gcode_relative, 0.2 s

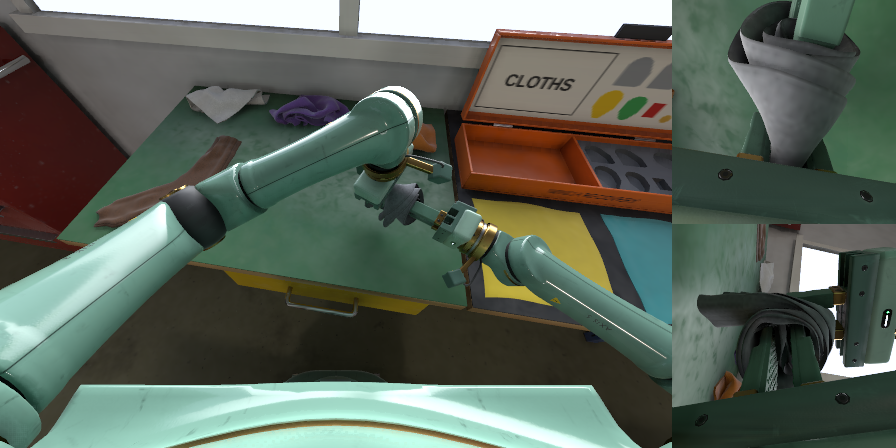R 452 -132 909, 57 82 -2, -32 25 91, 13. L 483 -95 896, 25 -17 -95, -78 55 -30, 18. Base. Head 0 57. Camera 169 0 1280, 54 0 -84, 0 -100 0

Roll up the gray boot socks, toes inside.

T1 G91 G1 X-3.1 Y-4.7 Z-0.4 A0.0 B0.0 C0.0 S12.9
T2 G91 G1 X0.1 Y-0.4 Z-0.2 A0.0 B0.0 C0.0 S12.1
